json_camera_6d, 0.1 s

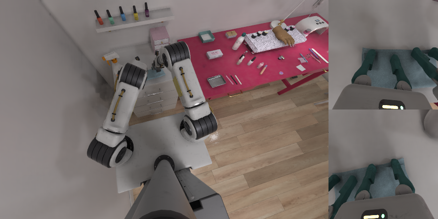R -69 -341 887, -20 -22 95, 94 -32 12, 34. L -162 -299 872, -7 -25 96, 99 -11 5, 34. Camera 725, 0 -36 -93
{"right": {"position": [-0.069, -0.341, 0.887], "rotation": [-0.282, -0.920, -0.273, 0.938, -0.324, 0.123], "gripper": 0.034}, "left": {"position": [-0.162, -0.299, 0.872], "rotation": [-0.099, -0.961, -0.258, 0.992, -0.114, 0.045], "gripper": 0.034}}

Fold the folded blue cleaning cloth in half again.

{"right": {"position": [-0.069, -0.343, 0.884], "rotation": [-0.281, -0.920, -0.273, 0.938, -0.324, 0.123], "gripper": 0.034}, "left": {"position": [-0.162, -0.301, 0.869], "rotation": [-0.099, -0.961, -0.258, 0.992, -0.114, 0.045], "gripper": 0.034}}
